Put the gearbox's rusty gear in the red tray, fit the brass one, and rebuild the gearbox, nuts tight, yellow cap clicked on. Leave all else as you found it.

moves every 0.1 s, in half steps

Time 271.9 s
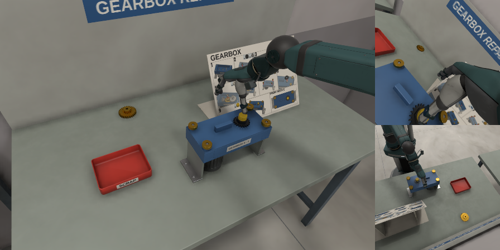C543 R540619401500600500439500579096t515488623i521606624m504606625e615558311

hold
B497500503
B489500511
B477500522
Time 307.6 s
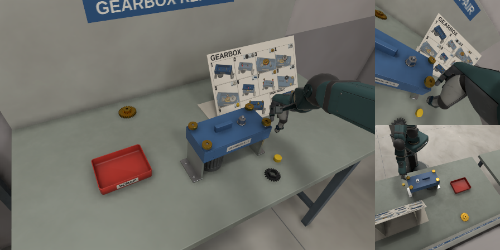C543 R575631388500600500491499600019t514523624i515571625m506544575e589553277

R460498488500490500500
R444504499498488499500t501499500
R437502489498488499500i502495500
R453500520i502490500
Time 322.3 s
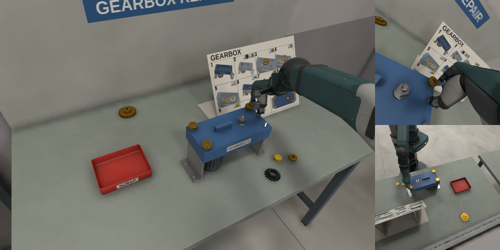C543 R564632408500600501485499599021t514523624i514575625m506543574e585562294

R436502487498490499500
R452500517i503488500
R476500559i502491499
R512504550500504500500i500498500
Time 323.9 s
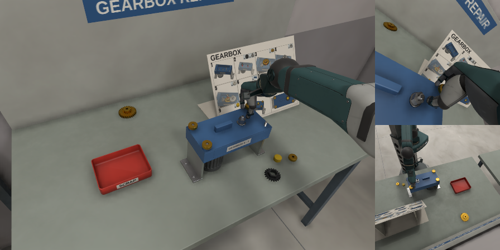C543 R555632405500600500479500598020t515522624i515571626m506543574e582561293

Ri500501500
hold
hold
R492500540
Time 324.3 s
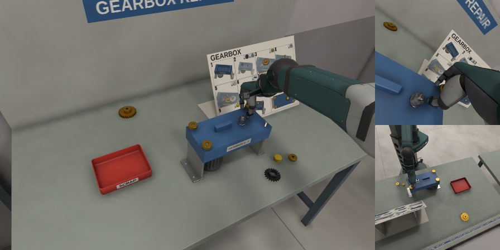C543 R554632405500600500479500598020t515522624i516571625m506543574e582561293

R490498572
R515504554500504500500
R544500514502508501500
R557496504502510501500
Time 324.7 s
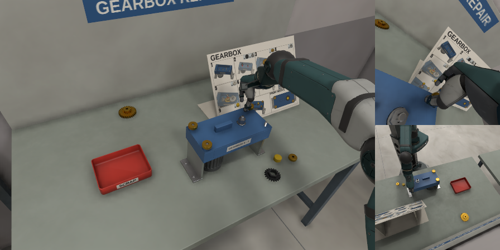C543 R557632415500600499482501598022t522520625i516571625m506543574e582567301

R556498512502508501500t494502500
R541500480500506500500t493507499
R520498437500502500500t496507499
R487496447501496498500t499502500
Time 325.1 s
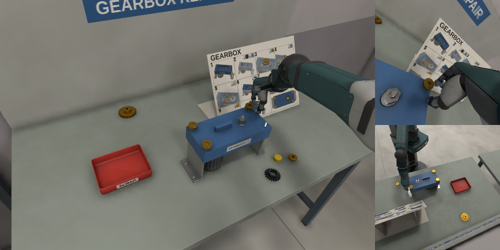C543 R565632410500600500486500599020t514522624i516571625m506543574e585562295

R458498487500492500500
R442504498498490499500
R434502486498488499500
R451500519i502489499
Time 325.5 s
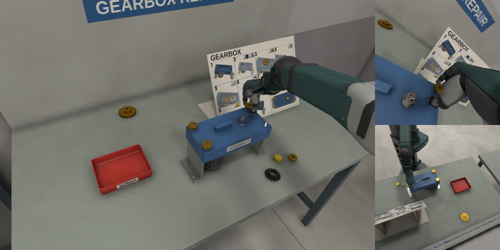C543 R558632408500600500481500598024t514523624i514580626m506543574e583562294

R477500562500498500500
R513504553500504500500i500498500
R542500513502508501500i500501500
R557496504502510501500
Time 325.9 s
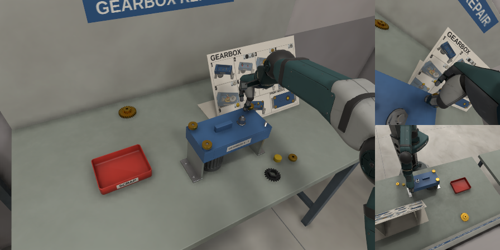C543 R557632415500600500482500598021t523521625i515570625m506543574e582567301

R556498510500508500500t494501499
R541500480t493508499
R519498439t495508498
R487494447502496501500t498502500
